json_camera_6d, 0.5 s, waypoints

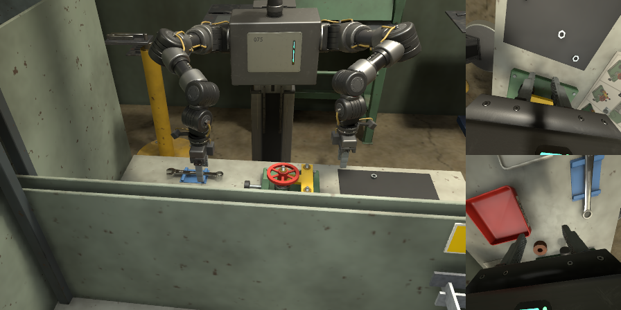R -102 53 1386, 4 80 60, 14 -60 79, 72. L 372 19 1392, 4 79 61, -3 61 -79, 33. Camera 1019, -4 -80 -60
{"right": {"position": [-0.102, 0.053, 1.386], "rotation": [-0.990, -0.049, 0.135, 0.137, -0.598, 0.790], "gripper": 0.072}, "left": {"position": [0.372, 0.019, 1.392], "rotation": [0.999, -0.015, -0.047, -0.028, 0.607, -0.795], "gripper": 0.033}}

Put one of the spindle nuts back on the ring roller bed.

{"right": {"position": [-0.103, 0.053, 1.386], "rotation": [-0.990, -0.049, 0.135, 0.137, -0.598, 0.790], "gripper": 0.072}, "left": {"position": [0.457, 0.098, 1.415], "rotation": [0.995, -0.085, 0.045, 0.087, 0.595, -0.799], "gripper": 0.033}}
